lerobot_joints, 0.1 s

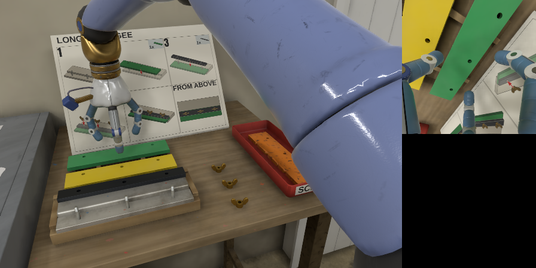R joints 9 56 18 59 -17 66 24, 674 -9 58, 2 -1 -100, 96 -29 3, 81, tips 0 -48 146, 42 24 147, -42 25 147. Torso joints 530. Base. Camera 57 170 381, 74 -49 -46, -57 -82 -2
{"j1.pos": 9.2, "j2.pos": 56.0, "j3.pos": 17.9, "j4.pos": 58.6, "j5.pos": -16.7, "j6.pos": 66.3, "j7.pos": 24.3, "grip.pos": 57, "thumb_x.pos": 0.0, "thumb_y.pos": -48.0, "thumb_z.pos": 146.3, "index_x.pos": 41.9, "index_y.pos": 24.2, "index_z.pos": 146.7, "middle_x.pos": -42.3, "middle_y.pos": 24.6, "middle_z.pos": 146.7, "t1.pos": 530.0, "forward.pos": 0.0, "left.pos": 0.0, "turn_left.pos": 0.0}

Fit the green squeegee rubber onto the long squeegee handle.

{"j1.pos": 8.7, "j2.pos": 56.6, "j3.pos": 17.9, "j4.pos": 57.7, "j5.pos": -16.8, "j6.pos": 66.0, "j7.pos": 24.4, "grip.pos": 57, "thumb_x.pos": 0.0, "thumb_y.pos": -48.1, "thumb_z.pos": 146.3, "index_x.pos": 41.9, "index_y.pos": 24.2, "index_z.pos": 146.6, "middle_x.pos": -42.0, "middle_y.pos": 24.5, "middle_z.pos": 146.7, "t1.pos": 530.0, "forward.pos": 0.0, "left.pos": 0.0, "turn_left.pos": 0.0}
